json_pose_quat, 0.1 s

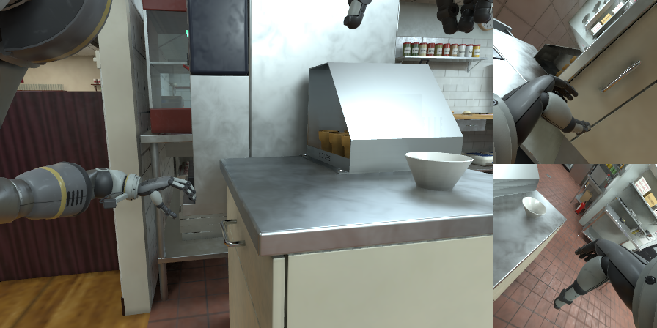R 510 27 1101, 0 0 -100, 100 0 0, 81, tips 13 -10 103, 18 89 104, 3 89 105, -11 90 102, -24 88 86. L 290 512 783, 67 0 -74, -74 0 -67, 53, tips 12 -7 105, 18 -71 106, 4 -72 105, -10 -72 102, -23 -74 92. Camera 324 -218 1028, 17 97 -19, 98 -18 -1
{"right": {"position": [0.510, 0.027, 1.101], "rotation": [0.000, -0.708, -0.707, 0.000], "gripper": 0.081, "thumb": [0.013, -0.010, 0.103], "index": [0.018, 0.089, 0.104], "middle": [0.003, 0.089, 0.105], "ring": [-0.011, 0.090, 0.102], "little": [-0.024, 0.088, 0.086]}, "left": {"position": [0.290, 0.512, 0.783], "rotation": [0.253, -0.659, 0.662, -0.253], "gripper": 0.053, "thumb": [0.012, -0.007, 0.105], "index": [0.018, -0.071, 0.106], "middle": [0.004, -0.072, 0.105], "ring": [-0.010, -0.072, 0.102], "little": [-0.023, -0.074, 0.092]}}

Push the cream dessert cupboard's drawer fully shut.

{"done": true}
